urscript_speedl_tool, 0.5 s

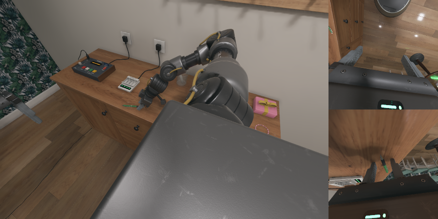R -143 593 514, -56 83 5, -9 0 -100, 40. L -347 271 137, 0 100 0, -45 0 -89, 110. Camera 612, 0 78 63, 100 0 0

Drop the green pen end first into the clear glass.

speedl(in_tool([0.003, -0.001, 0.002, 0.01, 0.00, 0.02]), a=5) # right
rq_move(252) # right
speedl(in_tool([0.000, 0.000, 0.000, 0.00, 0.00, 0.00]), a=5) # left
rq_move(0) # left
